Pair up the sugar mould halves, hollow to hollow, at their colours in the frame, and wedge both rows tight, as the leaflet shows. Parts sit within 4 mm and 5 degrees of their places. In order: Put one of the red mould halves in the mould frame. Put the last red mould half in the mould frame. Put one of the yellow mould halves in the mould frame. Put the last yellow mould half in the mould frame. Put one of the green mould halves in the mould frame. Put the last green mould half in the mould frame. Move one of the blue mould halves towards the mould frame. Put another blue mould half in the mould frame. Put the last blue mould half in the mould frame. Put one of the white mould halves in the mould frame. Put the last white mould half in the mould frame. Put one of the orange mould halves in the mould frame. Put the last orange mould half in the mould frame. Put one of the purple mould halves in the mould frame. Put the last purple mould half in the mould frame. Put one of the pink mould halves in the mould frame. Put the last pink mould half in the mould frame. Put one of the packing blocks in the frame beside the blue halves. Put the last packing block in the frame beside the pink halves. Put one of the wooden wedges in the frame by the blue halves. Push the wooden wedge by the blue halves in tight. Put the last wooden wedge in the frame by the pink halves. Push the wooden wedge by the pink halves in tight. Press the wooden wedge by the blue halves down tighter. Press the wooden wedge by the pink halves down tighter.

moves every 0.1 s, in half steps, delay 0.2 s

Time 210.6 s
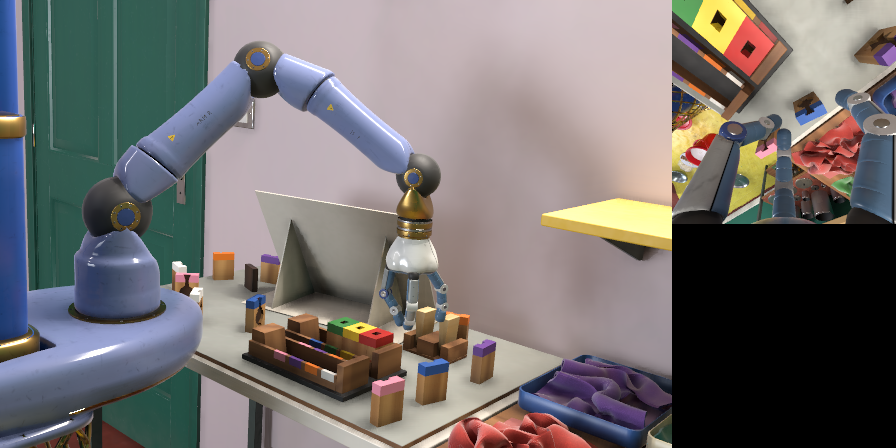C512 R538607569500600500587500451047t500488647i561535646m490506646e469505589

R518530465
R516540467502498498500
R514550473
R509550484500498496500
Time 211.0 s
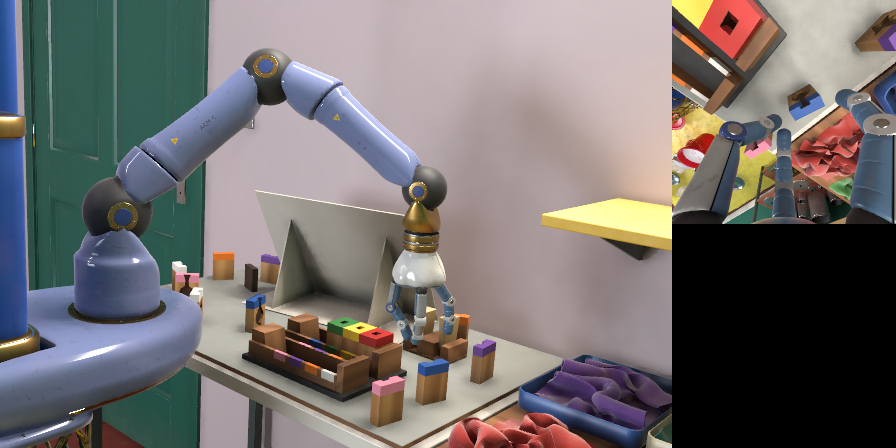C512 R542613563502600502588499453047t500488647i561535646m490506646e474509585

R502544494
R498534500
R500526502
R502520504
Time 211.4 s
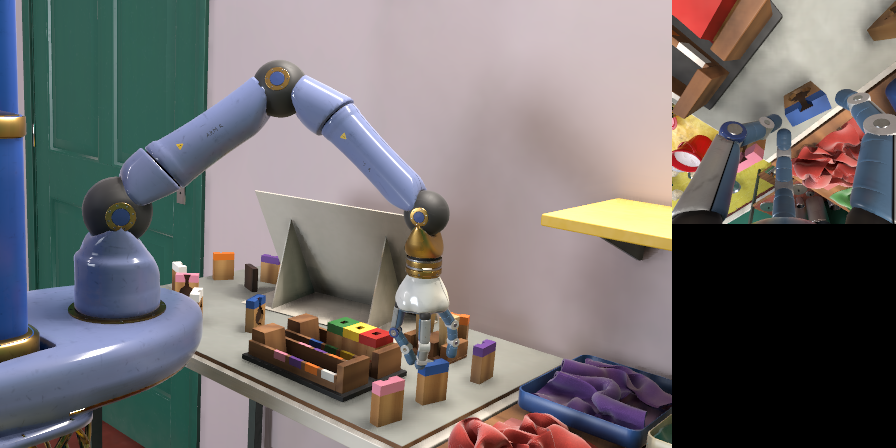C512 R543622561503600502589498454047t500488647i561535646m490506646e478513584

R502516504
R502510502
R502506500
hold
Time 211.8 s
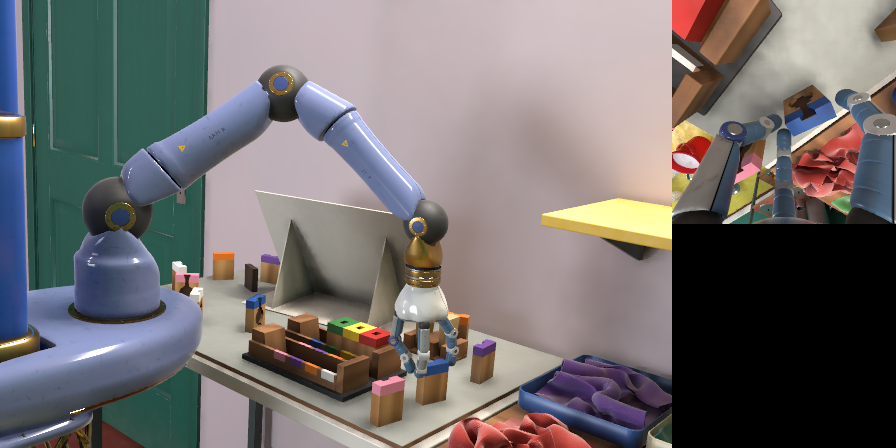C512 R543625561503600502589498454047t500488647i561535646m490506646e479514584

hold
Rt500504500i494497501m504498500
Ri491495502
Ri491495502m503498500
Ri491495501
